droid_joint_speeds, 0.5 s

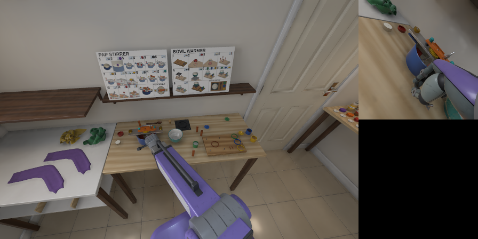R joints -7 73 42 -13 -37 17, 657 68 53, 0 -3 -100, 100 -5 0, 9, tips 16 35 121, 23 59 122, 6 59 122, -8 29 68, -17 31 59. Torso joints 708. Base. Camera 31 136 892, 66 -31 -69, -43 -90 0

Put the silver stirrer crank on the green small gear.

[0.00, 0.07, -0.009, 0.01, -0.07, -0.01, 1.00, -0.001, -0.008, 0.005, 0.001, 0.005, 0.002, 0.000, 0.003, 0.001, 0.001, 0.000, -0.009, 0.000, -0.001, -0.003, 0.000, 0.000, 0.000, 0.000]
